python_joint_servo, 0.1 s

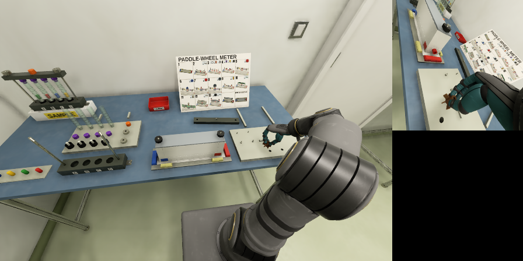R joints 27 2 -24 112 42 67 -100, 358 -197 89, 0 0 -100, 85 53 0, 5, tips 13 30 104, 20 48 105, 5 47 105. Torso joints 444. Base. Head -7 47. Camera 18 149 566, 68 -8 -73, -12 -99 0
arm.servo_j([0.475, 0.043, -0.419, 1.960, 0.726, 1.167, -1.750])
arm.gripper.move(0.005)
arm.move_thumb(0.013, 0.030, 0.104)
arm.move_index(0.020, 0.048, 0.105)
arm.move_middle(0.005, 0.047, 0.105)
torso.move(0.444)
base.move(0.000, 0.000, 0.000)
head.move(-0.119, 0.822)

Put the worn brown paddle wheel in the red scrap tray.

arm.servo_j([0.471, 0.048, -0.423, 1.962, 0.730, 1.164, -1.756])
arm.gripper.move(0.000)
arm.move_thumb(0.013, 0.038, 0.102)
arm.move_index(0.019, 0.044, 0.103)
arm.move_middle(0.005, 0.044, 0.103)
torso.move(0.468)
